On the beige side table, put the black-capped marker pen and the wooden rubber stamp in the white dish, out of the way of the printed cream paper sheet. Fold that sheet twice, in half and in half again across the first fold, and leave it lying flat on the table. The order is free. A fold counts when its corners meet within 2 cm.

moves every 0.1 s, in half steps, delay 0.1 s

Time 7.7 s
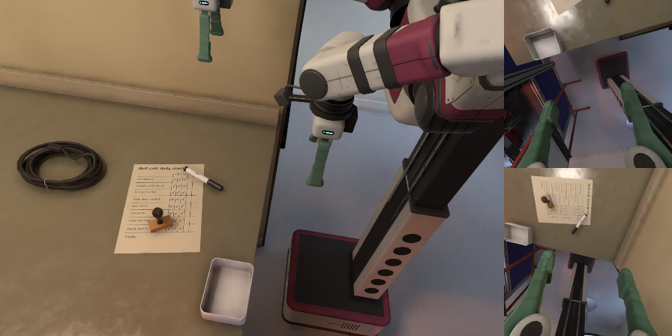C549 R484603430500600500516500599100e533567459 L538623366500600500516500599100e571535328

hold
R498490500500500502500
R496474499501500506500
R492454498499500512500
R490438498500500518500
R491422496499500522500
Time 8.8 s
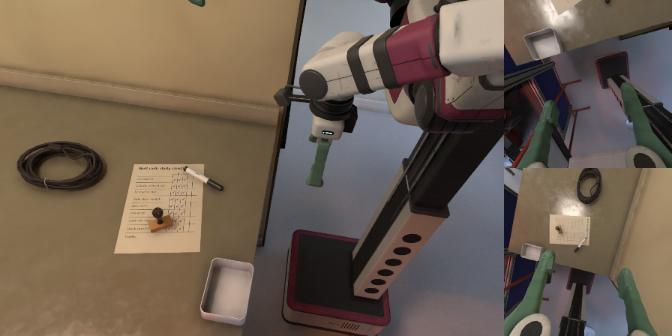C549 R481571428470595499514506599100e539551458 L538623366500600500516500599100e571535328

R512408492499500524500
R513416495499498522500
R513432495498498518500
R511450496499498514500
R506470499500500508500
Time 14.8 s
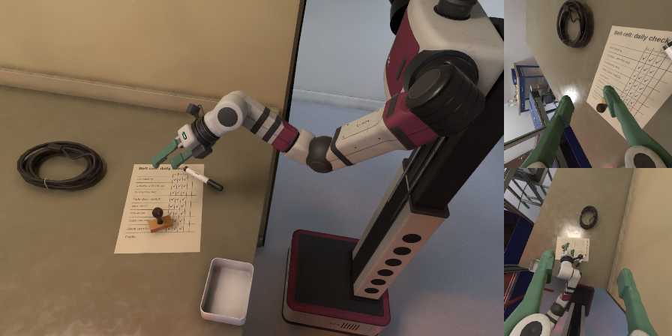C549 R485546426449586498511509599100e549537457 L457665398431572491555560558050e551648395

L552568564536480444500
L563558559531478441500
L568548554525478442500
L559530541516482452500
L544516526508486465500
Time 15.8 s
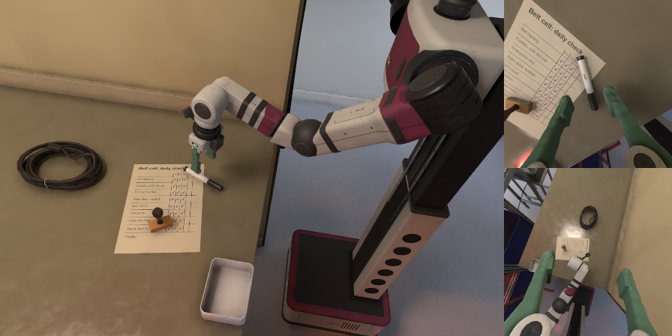C549 R485546426449586498511509599100e549537457 L477683416488599507555500583050e542639399

L498516500
L498534500
L498548500
L498552500
L498548500502498500500
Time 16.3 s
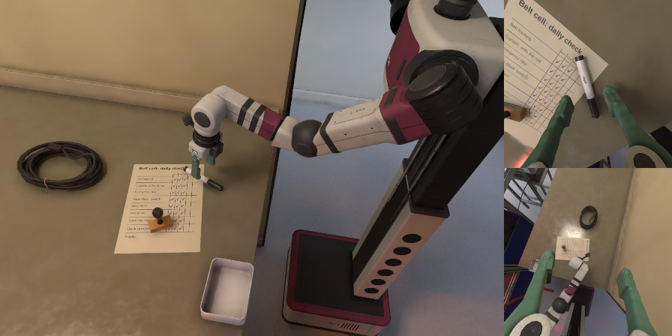C549 R485546427449586498511509599100e549537457 L477691416489599507555500583050e542639399

L498540500502498500460
L500534500
L500528500
L500516500
hold
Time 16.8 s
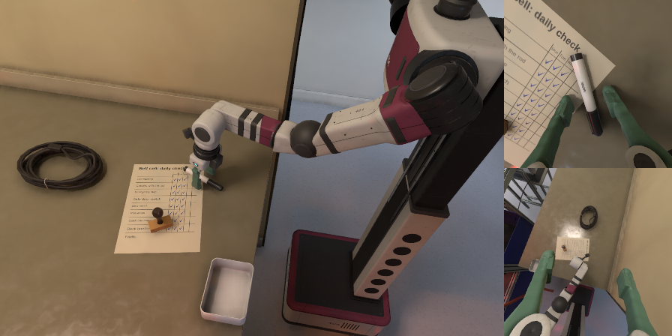C549 R485546427449586498511509599100e549537457 L476701416489599508554500584046e541639398

hold
hold
hold
hold
L500480500
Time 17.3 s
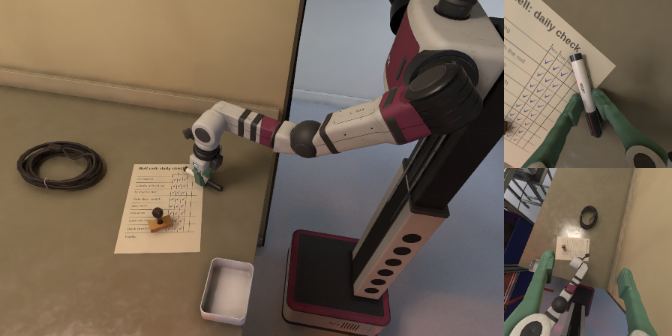C549 R485546427449586498511509599100e549537457 L476701416488599508554500584016e541639398

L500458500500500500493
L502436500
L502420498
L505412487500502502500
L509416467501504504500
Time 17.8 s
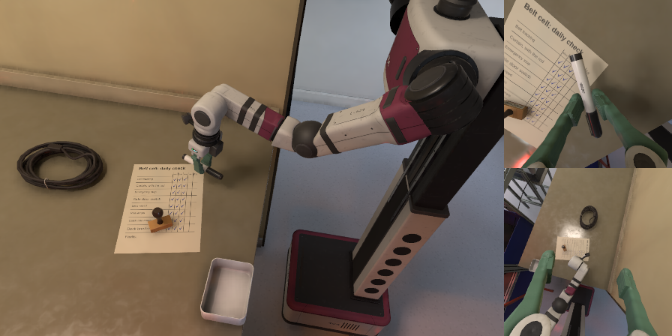C549 R485546427449586498511509599100e549537457 L476685416487599508555500584015e542639398

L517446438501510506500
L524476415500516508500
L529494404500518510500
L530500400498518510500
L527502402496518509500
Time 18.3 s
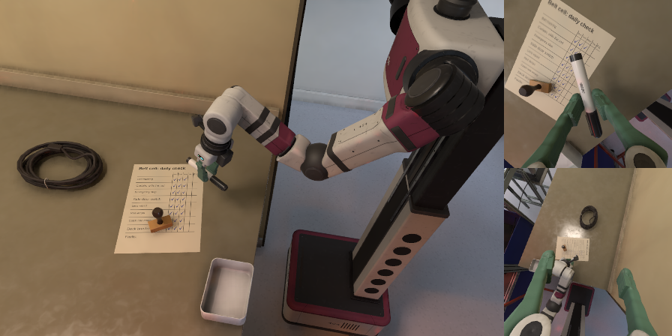C549 R485546426449586498511509599100e549537457 L482675396480597511564505576015e547647388

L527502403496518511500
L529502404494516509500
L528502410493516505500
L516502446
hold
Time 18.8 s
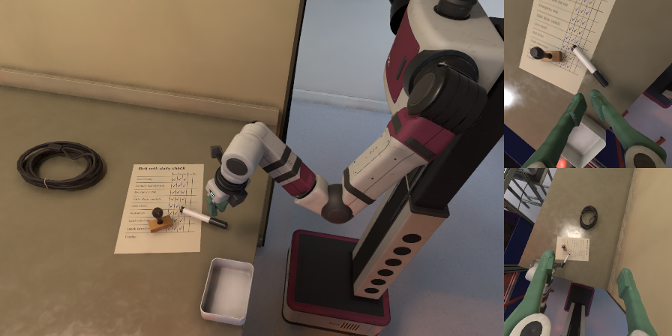C549 R485546426449586498511509599100e549537457 L489675370474596510575513565007e556654364

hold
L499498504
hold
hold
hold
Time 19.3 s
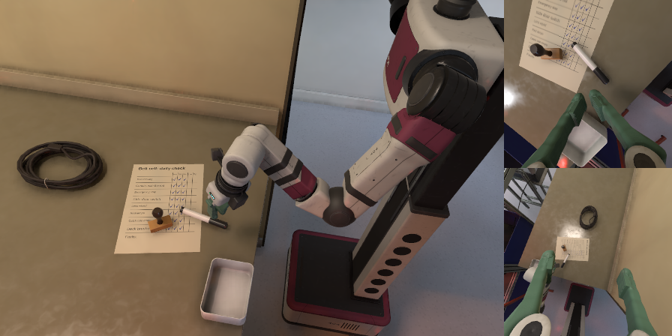C549 R485546427449586498511509599100e549537457 L489675370474596510575513565007e556654361

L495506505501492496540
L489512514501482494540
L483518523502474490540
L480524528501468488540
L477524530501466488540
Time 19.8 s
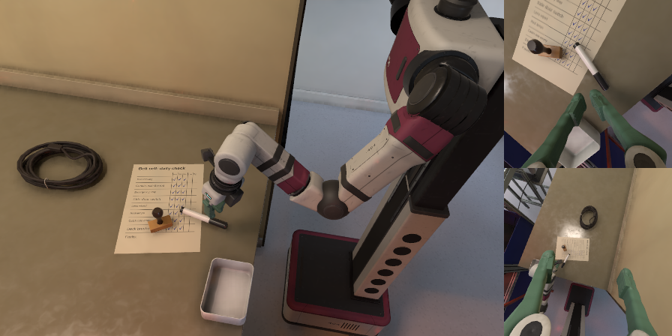C549 R485546426449586498511509599100e549537457 L486679374479597508565508576012e554653366

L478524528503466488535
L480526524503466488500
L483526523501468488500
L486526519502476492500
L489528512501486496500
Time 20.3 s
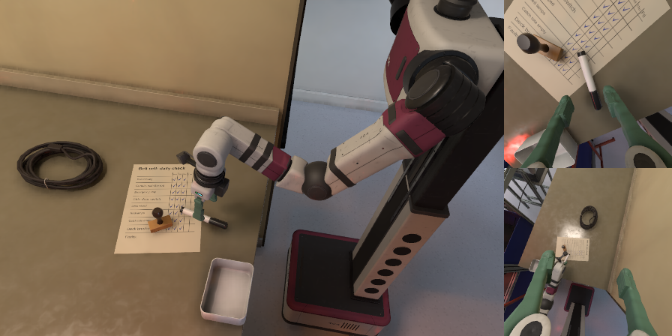C549 R485546426449586498511509599100e549537457 L481686381489599504539501592050e546648375

L494532507500494498500
L499536504
L500538502
L500538500500500502460
L500536498500500502460
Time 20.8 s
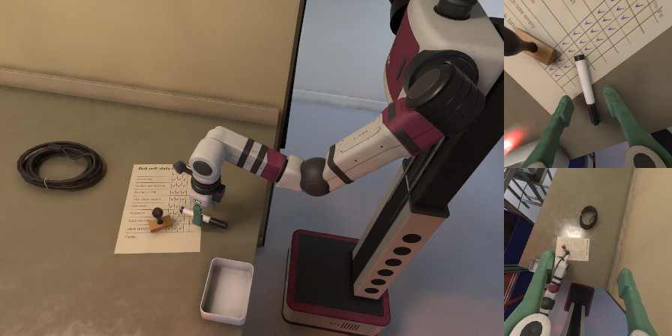C549 R485546426449586498511509599100e549537457 L480696382491599504534500594050e545648377

L502532500500500500460
L502518500
L500504500
L500500500500500500462
hold
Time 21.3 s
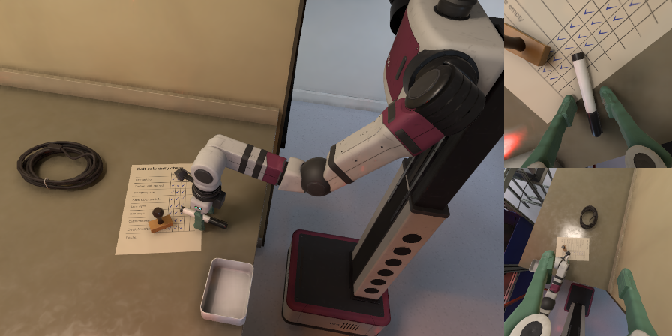C549 R485546427449586498511509599100e549537457 L480701382490599504534500594036e546648378

hold
hold
hold
hold
L500478500
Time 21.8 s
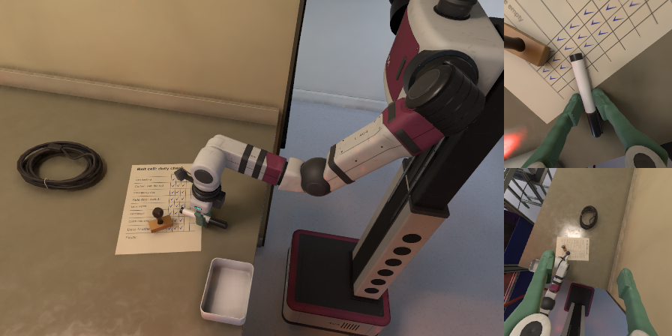C549 R485546427449586498511509599100e549537457 L480701382490599504534500594015e546648378

L500454500500500502500
L502432500501500504500
L503420497501500506500
L507420485500504508500
L513428470500510510500
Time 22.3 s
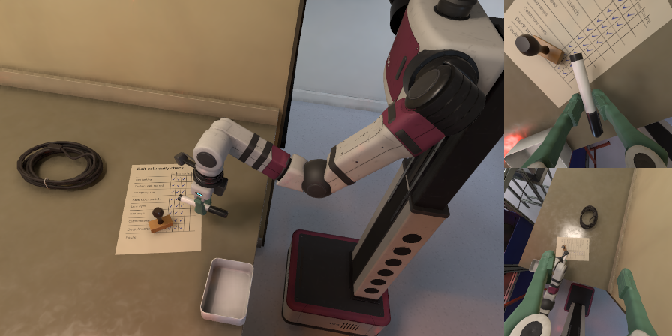C549 R485546427449586498511509599100e549537457 L480685382486599504535501594015e546648377

L522452445498524510500
L531480421494536507500
L536496410493540503500
L538500408495538497500
L538500410495538493500
